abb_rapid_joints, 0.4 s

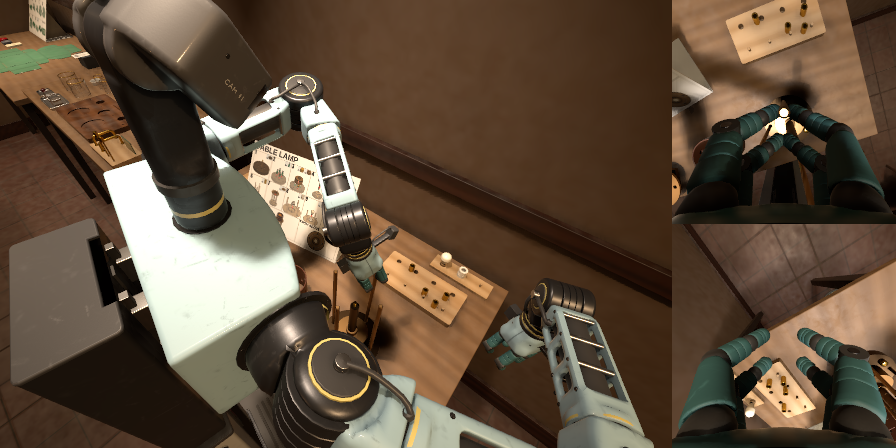R joints 72 63 -86 96 -99 79 50, 480 -328 190, 0 0 -100, -96 29 0, 28, tips 18 -22 131, 19 22 131, -19 22 131, -19 -22 131. L joints 100 8 -104 122 -106 80 20, 327 -43 265, 31 -3 -95, -12 -99 0, 4, tips 19 10 130, 19 -10 130, -19 -6 130, -19 4 130. Torso joints 789. Base. Camera 22 -312 857, 42 55 -72, 81 -59 2
T_ROB_R: MoveAbsJ [72.1,63.1,-85.7,95.8,-99.3,78.9,50.0], vmax, fine, tool0;
T_ROB_R: g_MoveTo 27.6;
T_ROB_R: Set_thumb [18.2,-22.1,131.0];
T_ROB_R: Set_index [18.6,21.7,130.9];
T_ROB_R: Set_middle [-18.6,22.1,130.9];
T_ROB_R: Set_ring [-18.6,-21.9,131.1];
T_ROB_L: MoveAbsJ [100.0,8.0,-104.0,122.1,-105.8,79.9,19.8], vmax, fine, tool0;
T_ROB_L: g_MoveTo 3.8;
T_ROB_L: Set_thumb [19.0,9.6,130.3];
T_ROB_L: Set_index [18.6,-10.3,130.4];
T_ROB_L: Set_middle [-18.6,-6.2,130.4];
T_ROB_L: Set_ring [-18.6,4.5,130.5];
Set_torso [788.7];
Set_base [0.0,0.0,0.0];

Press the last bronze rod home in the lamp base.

T_ROB_R: MoveAbsJ [72.1,63.0,-85.7,95.6,-99.2,78.9,50.0], vmax, fine, tool0;
T_ROB_R: g_MoveTo 27.5;
T_ROB_R: Set_index [18.6,21.8,130.9];
T_ROB_R: Set_middle [-18.6,21.6,131.3];
T_ROB_R: Set_ring [-18.6,-21.2,130.3];
T_ROB_L: MoveAbsJ [99.2,7.8,-105.3,122.0,-107.4,79.2,20.4], vmax, fine, tool0;
T_ROB_L: g_MoveTo 0.0;
T_ROB_L: Set_thumb [19.0,-1.3,125.6];
T_ROB_L: Set_index [17.6,8.6,120.4];
T_ROB_L: Set_middle [-18.6,10.8,121.4];
T_ROB_L: Set_ring [-18.6,-13.1,120.5];
